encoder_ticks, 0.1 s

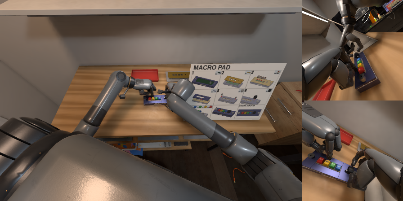R joints 37 22 -61 102 16 -72 62, 522 87 42, -6 12 -99, 96 28 -2, 12, tips 17 27 108, 26 66 109, 6 44 75, -13 40 67. L joints -2 23 1 112 73 -71 -54, 507 180 36, 20 -37 -91, -43 80 -42, 0, tips 23 -44 81, 24 -48 124, 6 -44 75, -13 -41 67. Torso joints 632. Head 22 56. Camera 114 27 595, 52 21 -83, 37 -93 0
2471,2294,1351,3209,2233,1228,2754,12,17,27,108,26,66,109,6,44,75,-13,40,67,2027,2307,2058,3324,2882,1245,1430,0,23,-44,81,24,-48,124,6,-44,75,-13,-41,67,632,2297,2685

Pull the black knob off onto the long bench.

2469,2291,1348,3201,2230,1236,2754,18,17,22,108,27,71,109,6,44,75,-13,40,66,2028,2306,2052,3314,2875,1249,1425,0,23,-44,81,23,-47,124,6,-44,75,-13,-41,67,632,2297,2685
